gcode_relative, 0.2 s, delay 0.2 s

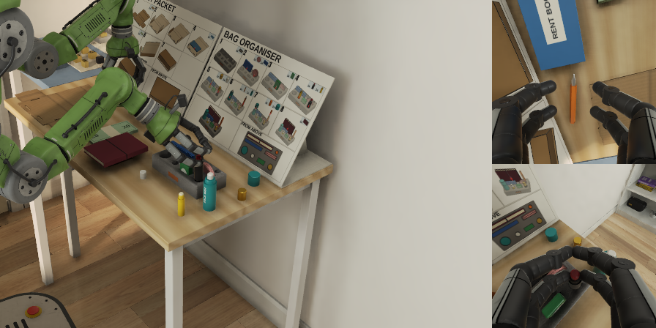R 516 -188 114, 63 -47 -62, -60 -80 1, 0, tips 18 -8 144, 18 5 143, -18 15 146, -18 -13 146. L 558 342 71, 0 -1 -100, -99 15 0, 45, tips 18 30 146, 18 -30 146, -18 -31 147, -18 30 147. Base. Camera -134 -1261 878, 50 69 -53, 83 -56 6

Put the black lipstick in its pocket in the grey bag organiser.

T1 G91 G1 X0.4 Y-0.1 Z-5.2
T2 G91 G1 X0.0 Y0.0 Z0.0 A0.0 B0.0 C0.0 S44.8
